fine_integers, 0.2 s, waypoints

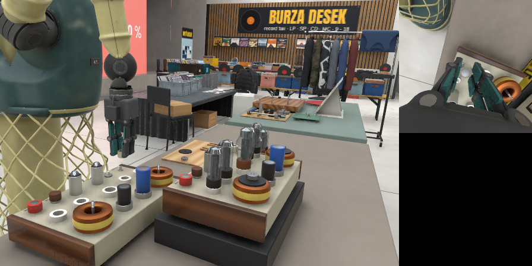R 509 -352 132, 0 1 -100, 100 -8 0, 25. Base. Camera 941 -1129 409, -25 94 -25, 96 27 4
50880,-35233,13209,-23025,-21296,-50,2454,0,0,0

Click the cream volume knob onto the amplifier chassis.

50508,-35750,11944,-23048,-21318,-26,0,8,10,-1
